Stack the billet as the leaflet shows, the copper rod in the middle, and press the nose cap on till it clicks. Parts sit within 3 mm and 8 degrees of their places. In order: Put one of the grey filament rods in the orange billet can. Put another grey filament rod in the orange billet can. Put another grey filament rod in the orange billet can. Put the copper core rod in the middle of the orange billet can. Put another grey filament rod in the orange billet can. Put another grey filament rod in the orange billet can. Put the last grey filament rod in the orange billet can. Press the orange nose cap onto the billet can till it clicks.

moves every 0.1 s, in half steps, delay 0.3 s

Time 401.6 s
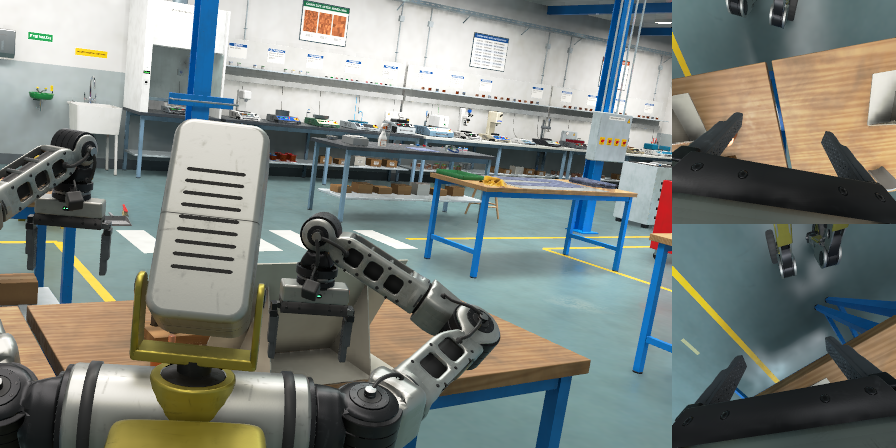C509 R501608553500600500401500484110e564586538 L392588572500600500401500484110e370565511

hold
R500496500 L500496500
R500488500e500488500 L500488500e500488500
R500476500e500476500 L500476500e500476500
R500466500e500466500 L500466500e500466500
R500456500e498460501 L500456500e503460501
R500450500e498454501 L502450499e504454501
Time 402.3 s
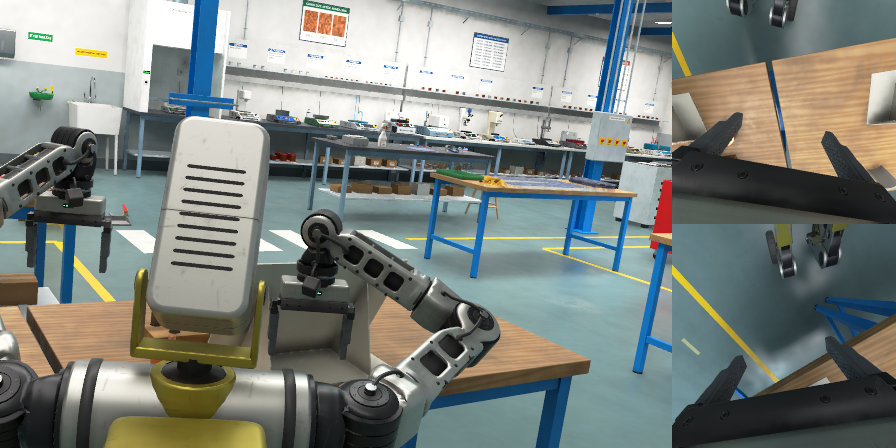C509 R501606553500600500401500484110e564585538 L392586572500600500401500484110e370564511

R500452500e498456501 L500452500e504454501
R500458500e500460500 L500458500e500458500
R500460500e500460500 L500460500e498460501
R500460500e502458499 L500460500e498460501
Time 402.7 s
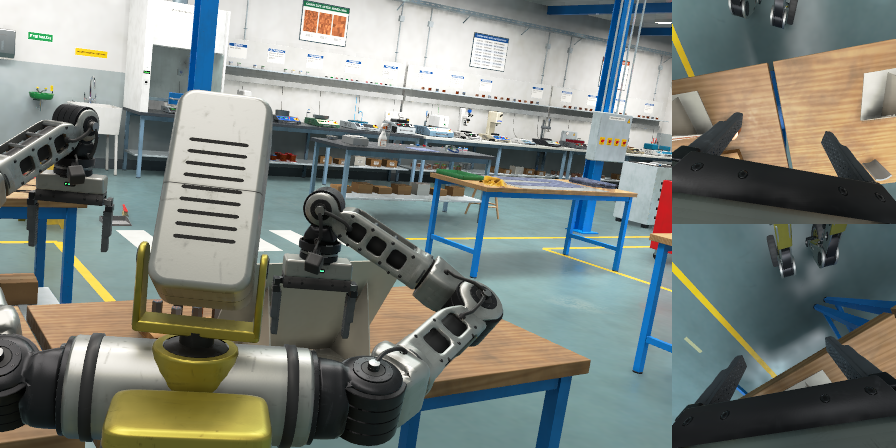C509 R501596553500600500401500484110e564576538 L392576572500600500401500484110e371556511

R500460500e500458500 L500460500e500458500
R500458500e500458500 L498460501e500458500
R500458500e500458500 L500458500e500458500
R500460500e500458500 L500458500e500458500
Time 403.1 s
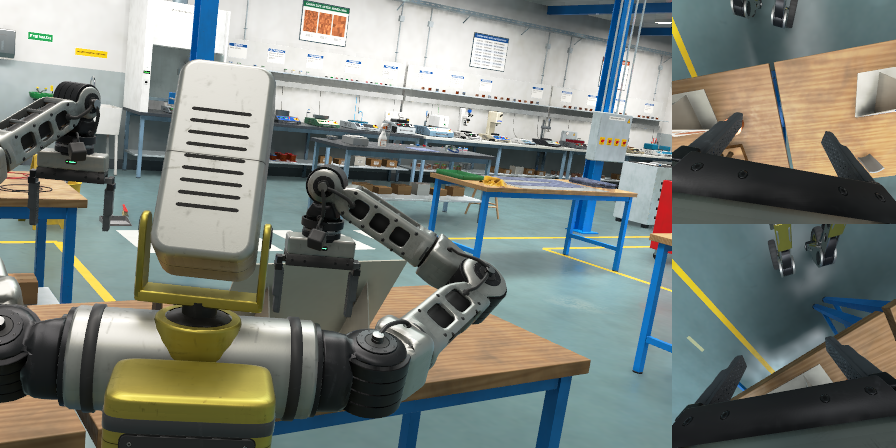C509 R501587553500600500401500484110e564567538 L392567572500600500401500484110e371546512

R500460500e500460500 L500460500e500460500
R500462500e500462500 L500462500e500462500
R500464500e500462500 L500464500e500462500
R500464500e500462500 L500464500e500462500
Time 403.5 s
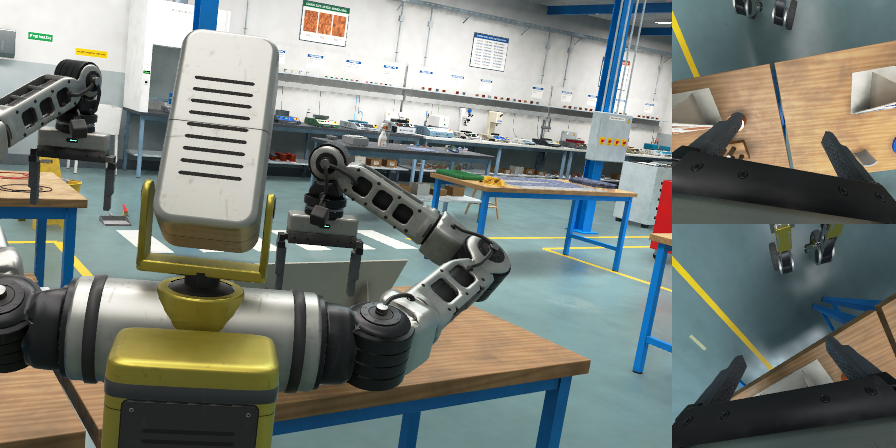C509 R501578553500600500401500484110e564557538 L392558572500600500401500484110e371537511

R500462500e500462500 L500462500e500462500
R500462500e500462500 L500462500e500462500
R500466500e502464499 L500466500e498464501
R500476500e504470499 L500476500e494470500
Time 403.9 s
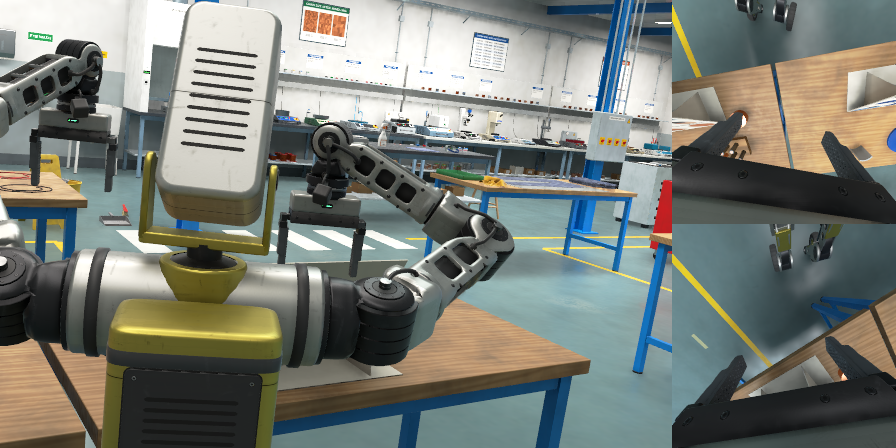C509 R501570553500600500401500484110e564549538 L392550572500600500401500484110e371529511

R500490500 L500490500e494484500
hold
hold
hold
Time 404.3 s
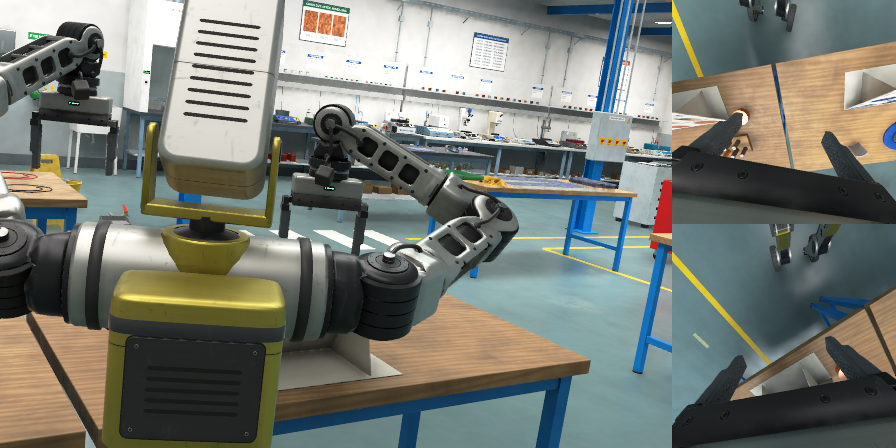C509 R501563553500600500401500484110e564541538 L392543572500600500401500484110e370521511

hold
L500498500
B500500496
B500500487
B500500476
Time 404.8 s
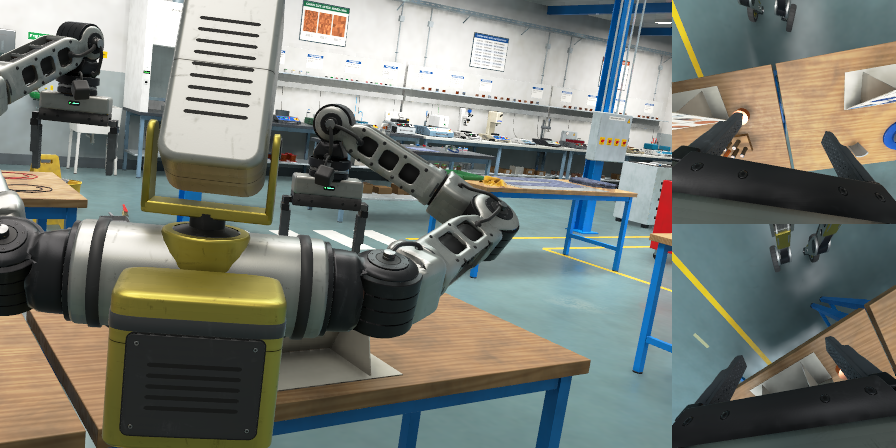C509 R501563553500600500401500484110e564541538 L392543572500600500401500484110e370521511

B500500465
R502500499 L503500501 B500500454
R502500499 L503500501 B500500445
B500500438
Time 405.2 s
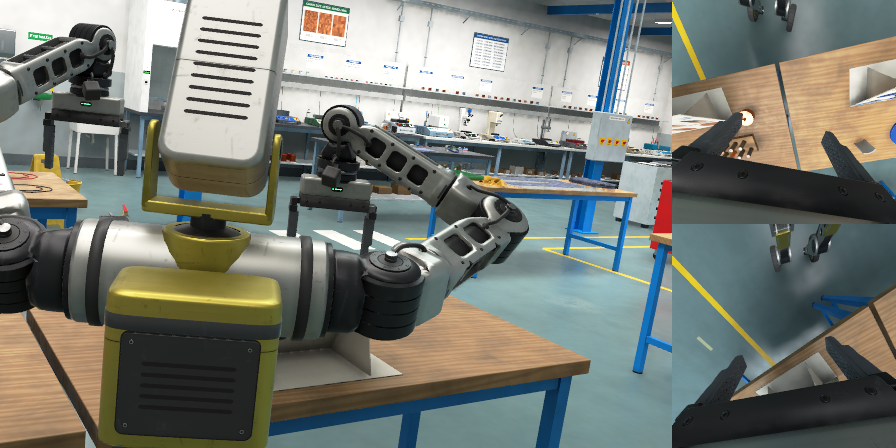C509 R506563551500600500401500489110e567541534 L398543576500600500401500489110e372520515

R502500499 B500500432
L502498499 B500500427
B500500424
B500500423
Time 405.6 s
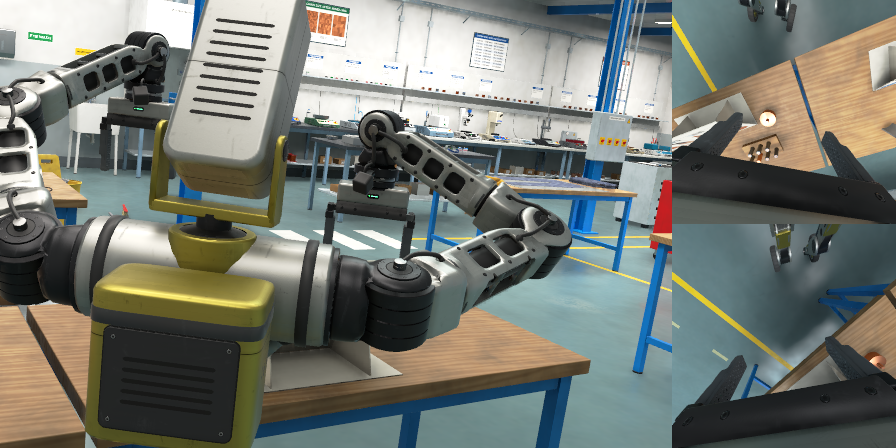C509 R522563543500600500400500507110e579541517 L420543587500600500400500507110e383520530

L500500500 B500500424
B500500426
B500500431
B500500437
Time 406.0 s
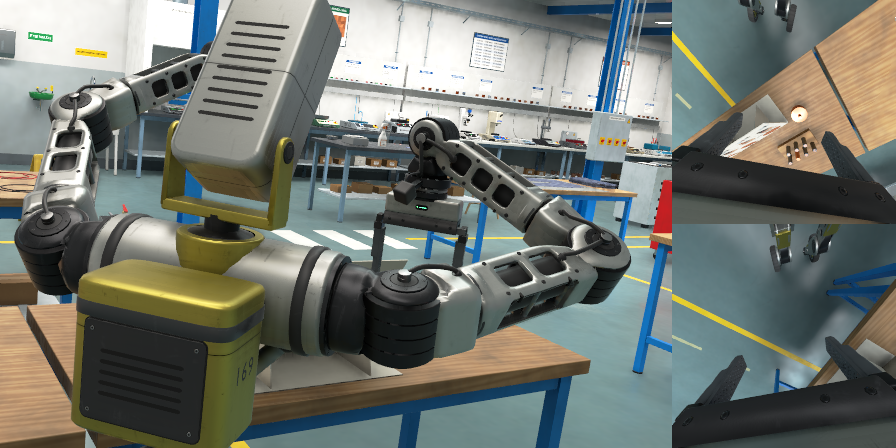C509 R541563528500600500405500530110e590541491 L452543595500600500405500530110e402520548

B500500444
B500500453
L498500501 B500500463
B500500473
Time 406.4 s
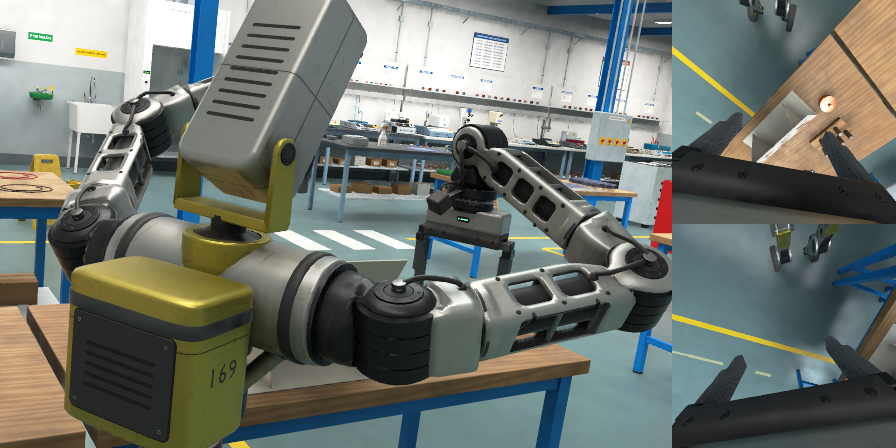C509 R554563512500600500413500549110e594541464 L480543595500600500413500549110e423520560

L496500501 B500500485
R499498503
hold
L498500501
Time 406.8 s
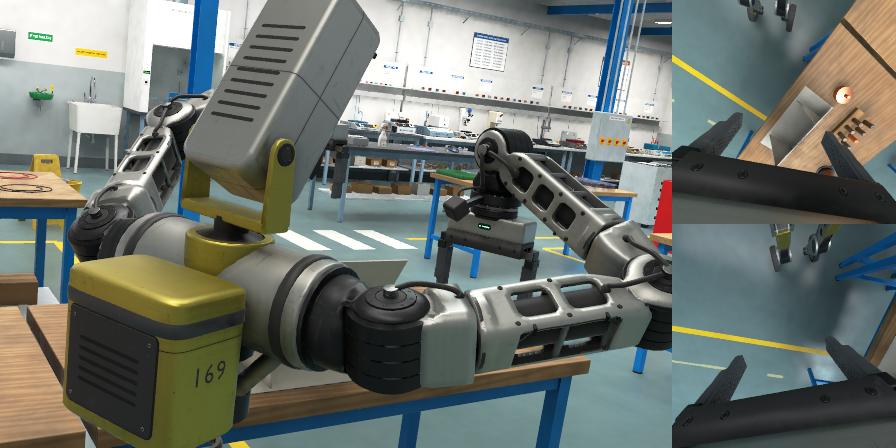C509 R559563503500600500418500558110e594541449 L494543594500600500418500558110e436520565

hold
hold
hold
hold
B503500500
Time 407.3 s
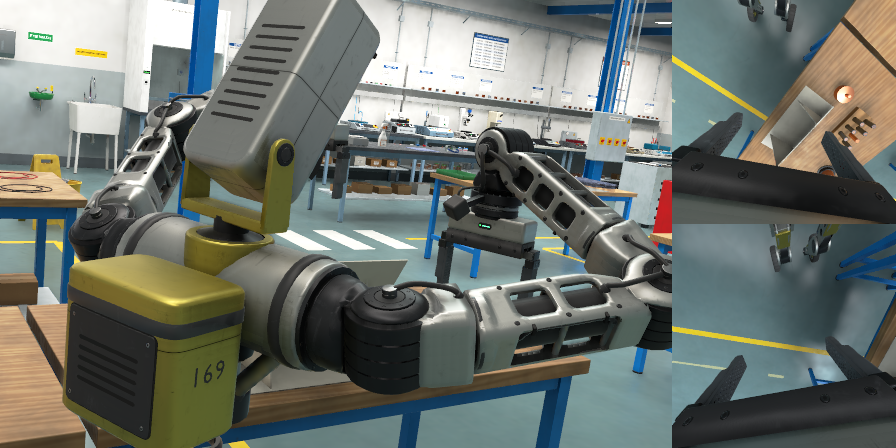C509 R559563503500600500418500558110e594541449 L494543594500600500418500558110e436520565

B508500500
B516500500
B523500500
B530500499
B536500499
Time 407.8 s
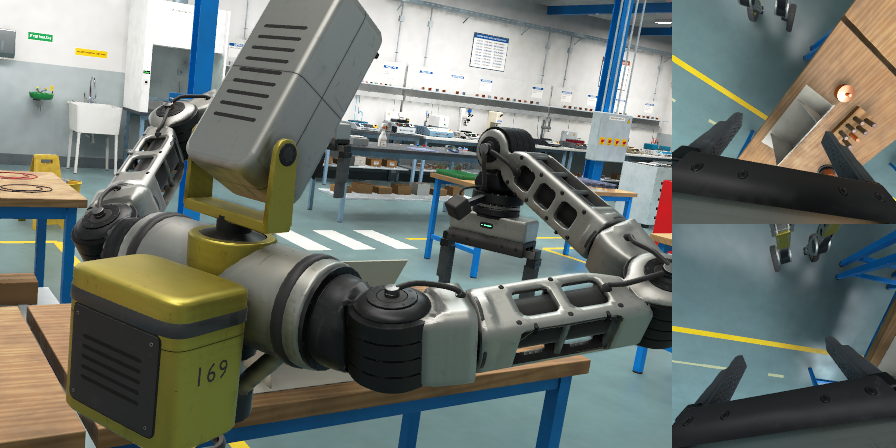C509 R560563505500600500418500558110e595541450 L495543595500600500418500558110e437520566

B542500499
B548500500
B553500500
B557500499
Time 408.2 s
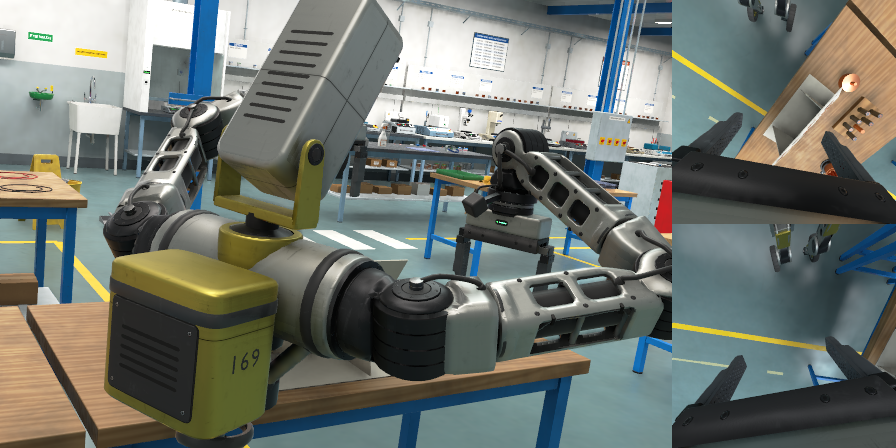C509 R569563516500600500419500558110e602541460 L504543607500600500418500558110e444520577

B561500499
B565500499
B567500499
B569500499
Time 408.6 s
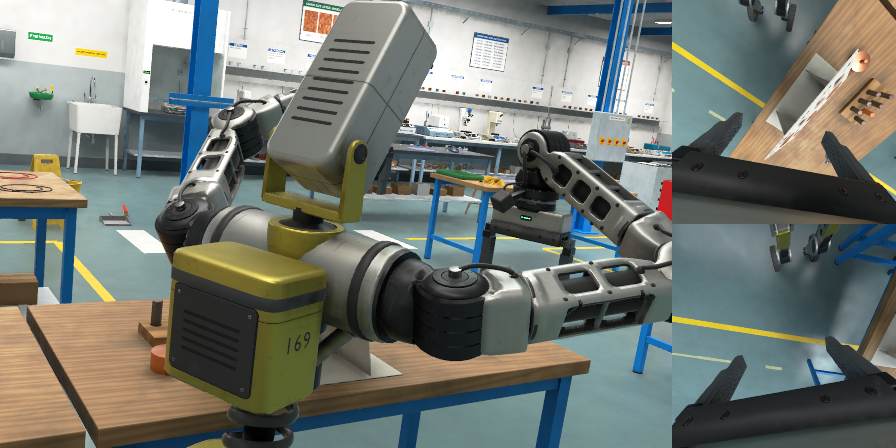C509 R583563536500600500419500558110e615541478 L518543626500600500419500558110e458520595

B571500499
B571500499
B571500499
B570500499
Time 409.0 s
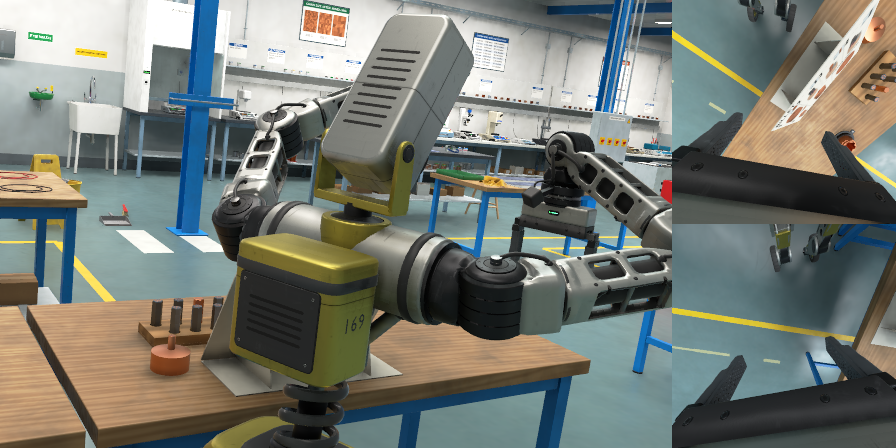C509 R600563560500600500419500558110e632541502 L536543651500600500419500558110e475520620

B568500499
B566500499
B563500499
B560500499
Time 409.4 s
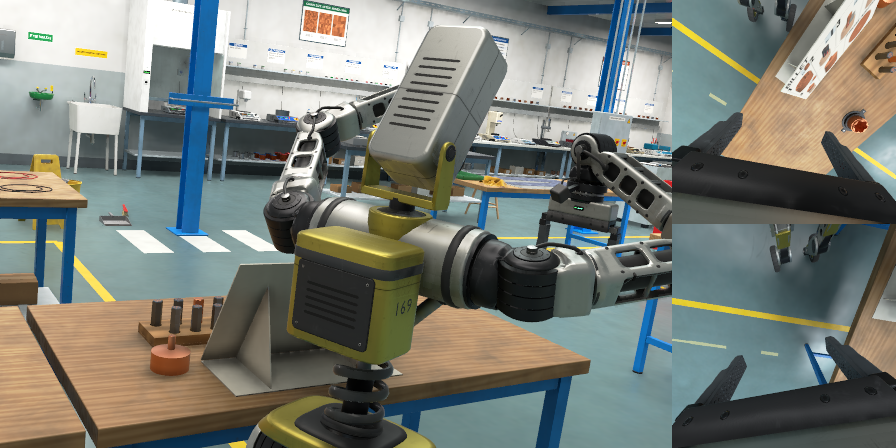C509 R619563585500600500419500559110e650541527 L555543676500600500419500559110e494520645

B555500499
B550500500
B545500500
B540500499
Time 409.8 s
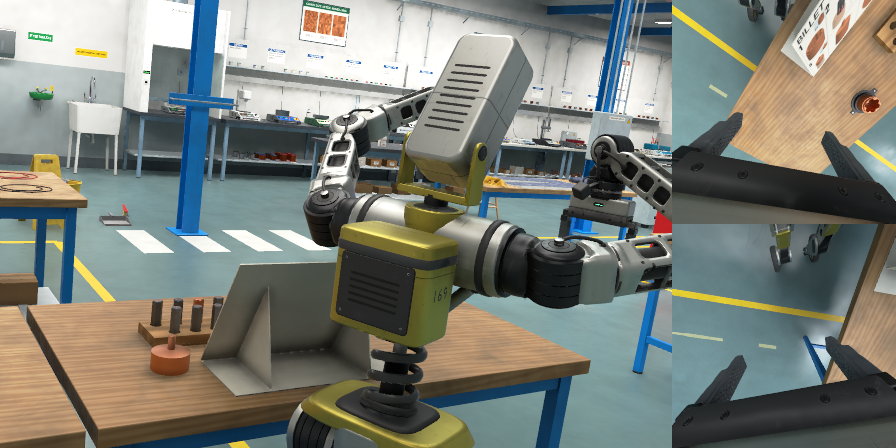C509 R635563607500600500419500559110e667541550 L571543698500600500419500559110e511520668

B533500499
B526500500
B520500500
B513500500
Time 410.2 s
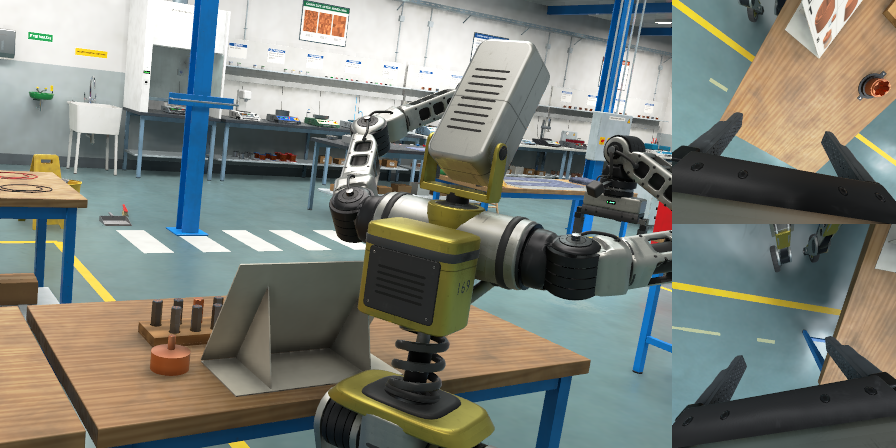C509 R646563623500600500419500559110e679541566 L583543714500600500419500559110e523520685

B506500500
hold
hold
hold
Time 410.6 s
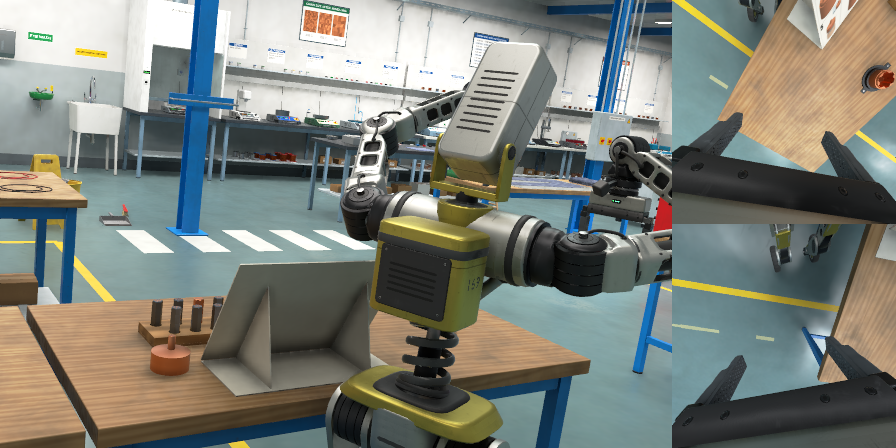C509 R651563629500600500419500559110e684541573 L587544720500600500419500559110e528520692

hold
hold
B500500502
B500500506
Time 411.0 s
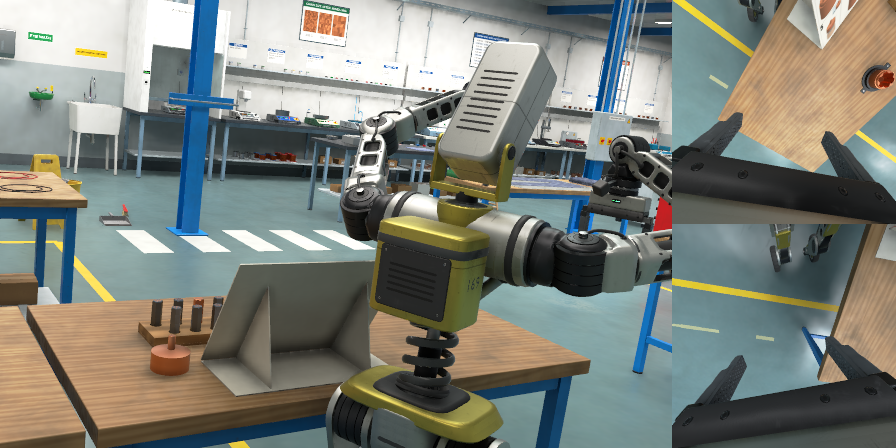C509 R651563628500600500419500559110e684541573 L587543720500600500419500559110e529520692

B500500511
B500500516
B500500521
B500500526
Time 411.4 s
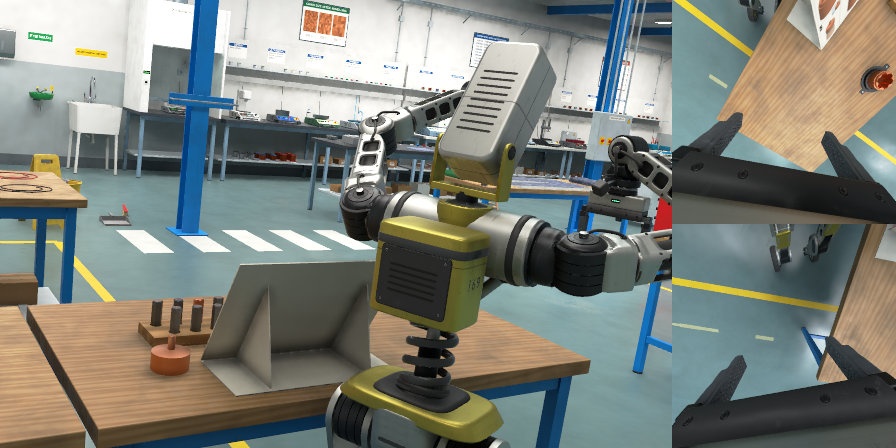C509 R650563629500600500419500558110e685541574 L585543720500600500419500558110e528520692

L498500501 B500500530
B500500535
R498500501 B500500540
B500500544
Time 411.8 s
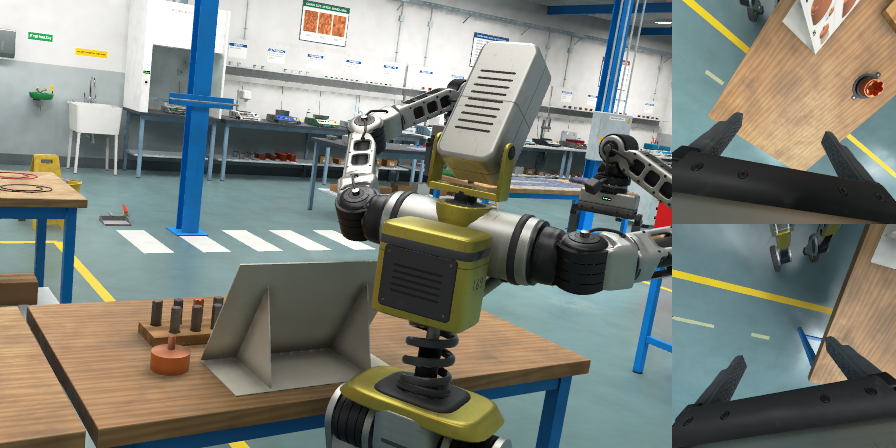C509 R647563636500600500415500552110e685541582 L576543722500600500415500552110e521520690

B500500548
B500500552
B500500556
L497500499 B500500560
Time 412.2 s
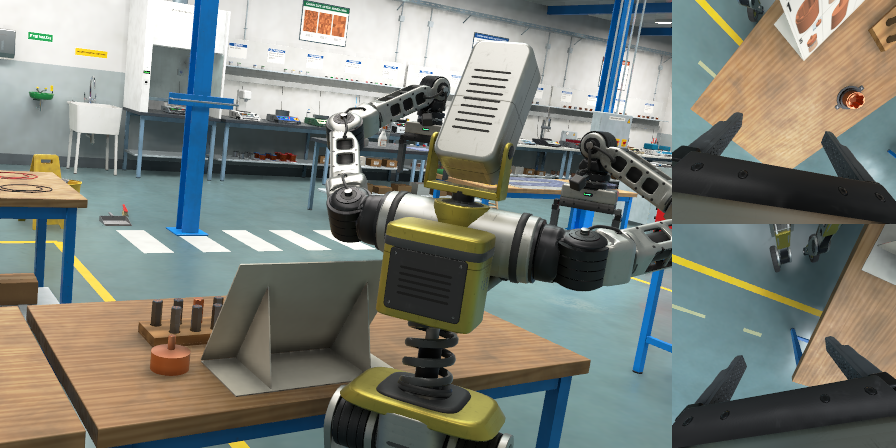C509 R639563646500600500409500541110e684541597 L558543722500600500409500541110e508520684

R499500503 B500500564
B500500567
R500500500 B500500569
B500500572
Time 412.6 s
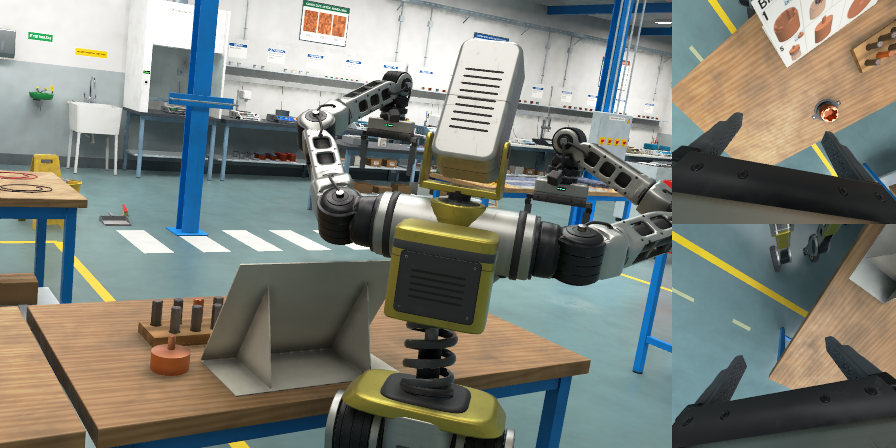C509 R627563659500600500403500524110e680541618 L533543720500600500403500524110e492521674

B500500575
B500500578
B500500579
B500500581
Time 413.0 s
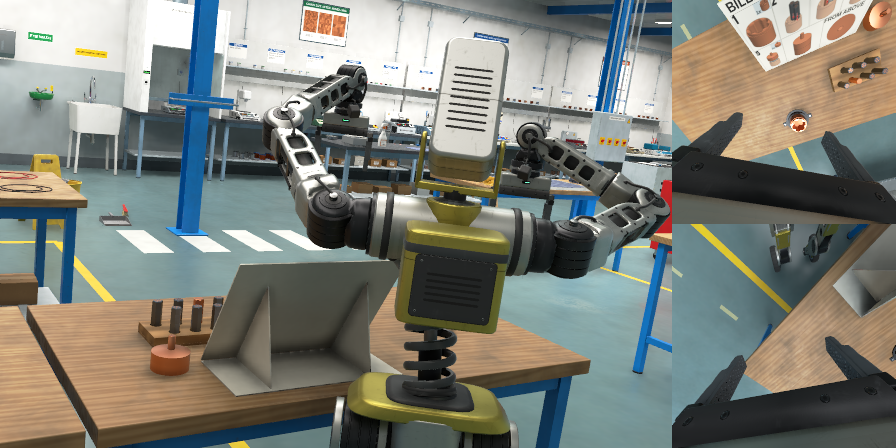C509 R609563672500600500400500503110e670541643 L505543711500600500400500503110e474521657

B500500582
B500500584
B500500585
B500500585
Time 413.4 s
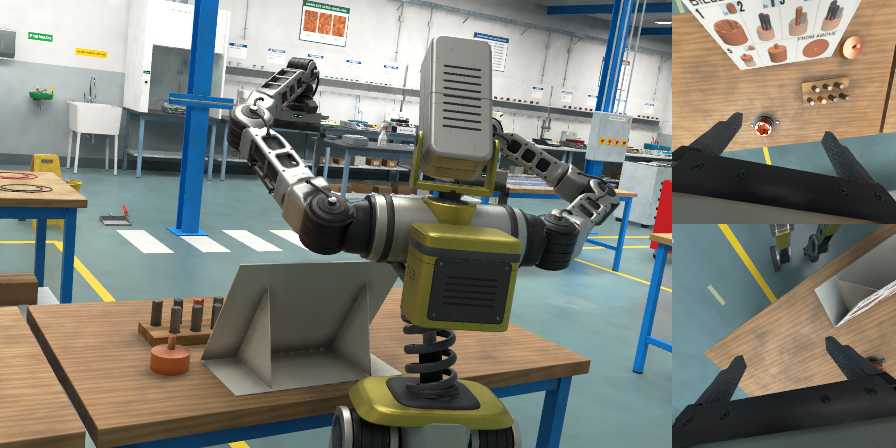C509 R586563681500600500402500478110e652541668 L475543693500600500402500478110e459521634

B500500585
B500500585
B500500585
B500500585
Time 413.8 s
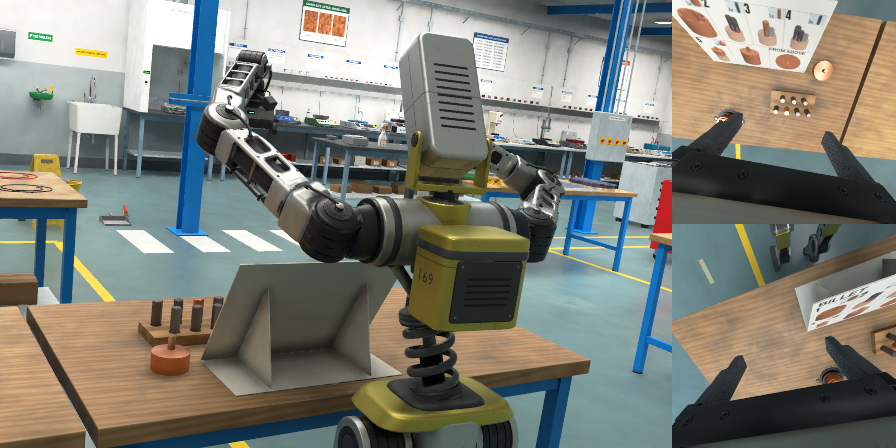C509 R560563685500600500411500454110e628541689 L450543668500600500411500454110e449521607

B500500584
B500500582
B500500581
B500500580
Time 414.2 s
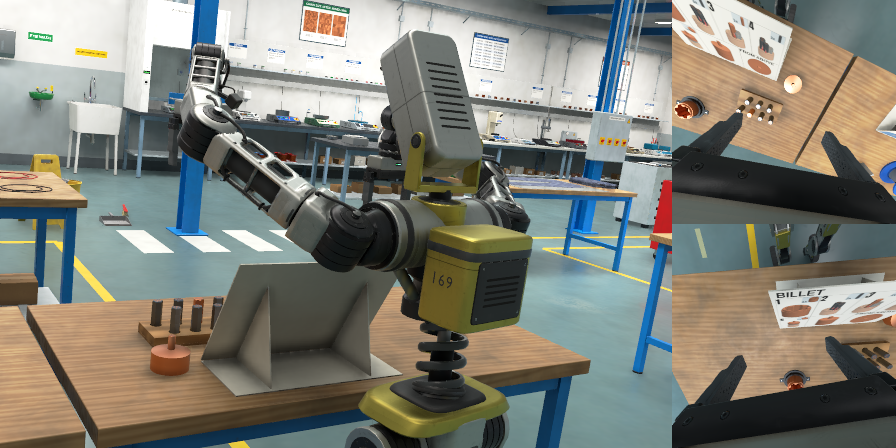C509 R534563681500600500426500432110e598541702 L432543636500600500426500432110e447521577

B500500578
B500500575
L500500500 B500500572
B500500570
